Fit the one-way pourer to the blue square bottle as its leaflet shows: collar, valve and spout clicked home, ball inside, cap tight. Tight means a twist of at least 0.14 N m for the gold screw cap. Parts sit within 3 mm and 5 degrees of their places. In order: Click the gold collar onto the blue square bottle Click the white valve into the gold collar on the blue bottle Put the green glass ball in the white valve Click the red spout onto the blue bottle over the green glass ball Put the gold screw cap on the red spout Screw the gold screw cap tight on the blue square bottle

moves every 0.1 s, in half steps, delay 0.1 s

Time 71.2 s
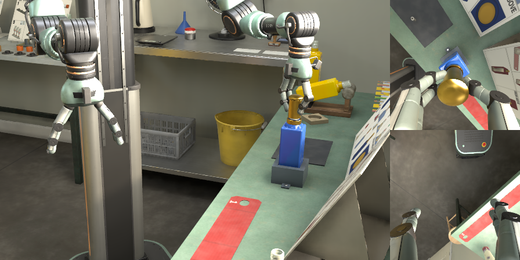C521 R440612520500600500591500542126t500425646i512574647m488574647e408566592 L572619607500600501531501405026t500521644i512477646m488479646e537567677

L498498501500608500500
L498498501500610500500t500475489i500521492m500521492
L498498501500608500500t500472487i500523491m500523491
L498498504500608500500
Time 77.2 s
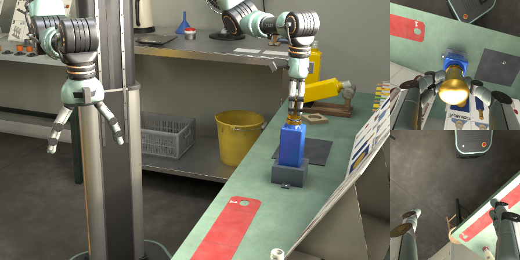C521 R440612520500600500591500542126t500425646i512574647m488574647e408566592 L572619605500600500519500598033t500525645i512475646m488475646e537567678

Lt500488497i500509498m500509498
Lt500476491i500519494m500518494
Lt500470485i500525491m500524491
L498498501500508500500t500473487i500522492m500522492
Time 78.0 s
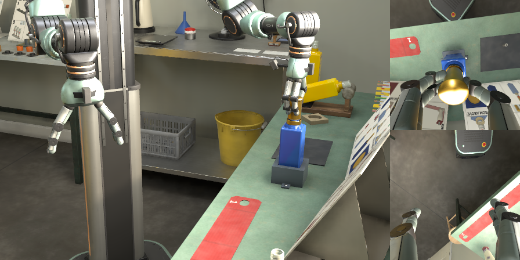C521 R440612520500600500591500542126t500425646i512574647m488574647e408566592 L571619606499600500568500573027t500522644i512477646m488478646e537567678

L498498501500608500500t500475489i500521493m500521492
L498498501499608498500t500472487i500523492m500523491
L498498501499610498500t500471486i500524491m500525490
L498498504500610500500
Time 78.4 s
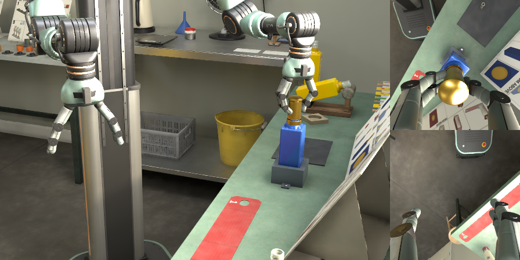C521 R440612520500600500591500542126t500425646i512574647m488574647e408566592 L571620606500600500600500500027t500522644i512477646m488478646e537567678

L497498502500608500500
L498498501500610500500
L498500501500610500500
L497500502499610498500
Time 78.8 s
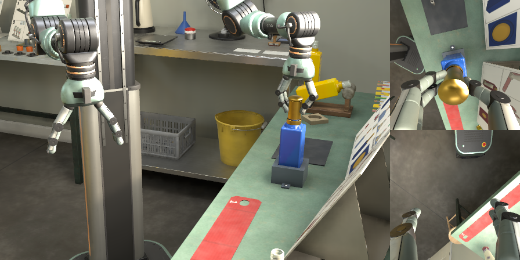C521 R440612520500600500591500542126t500425646i512574647m488574647e408566592 L571620607499600501568501426027t500522644i512477646m488478646e537567677

L497498502499610498500
L498498501500608500500
L498500501500608500500
L498498501500608500500
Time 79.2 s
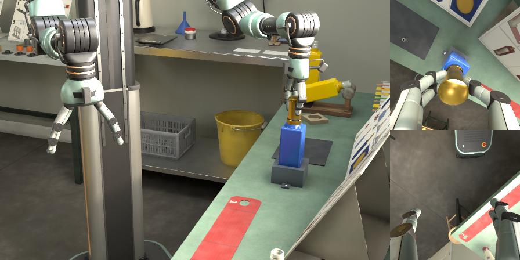C521 R440612520500600500591500542126t500425646i512574647m488574647e408566592 L572620607500600501490501401027t500522644i512478646m488478646e537567677

L498498504500606500500
L499498503500608500500
L499498503500604500500
L498500501500594500500
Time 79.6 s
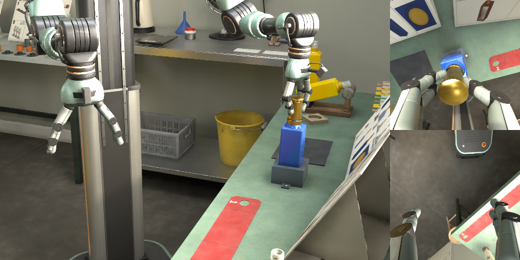C521 R440612520500600500591500542126t500425646i512574647m488574647e408566592 L573620607500600501421501438027t500522644i512478646m488478646e537567677

L497500502500570500500t500473488i500522492m500522492
L499498503500542500500t500478491i500518494m500518494
L499498503498530501500t500479491i500517494m500517494
L499498503498528501500t500480492
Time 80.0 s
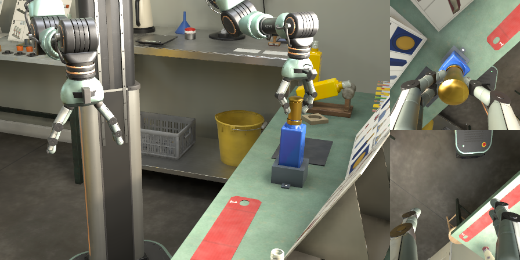C521 R440612520500600500591500542126t500425646i512574647m488574647e408566592 L573620606500600500403500475027t500522644i512477646m488478646e537567678

L499498503500528500500
L499498503500528500500t500477490i500519493m500519493
L499498503500528500500t500473488i500522492m500522492
L499500503500528500500t500471486i500524491m500524491
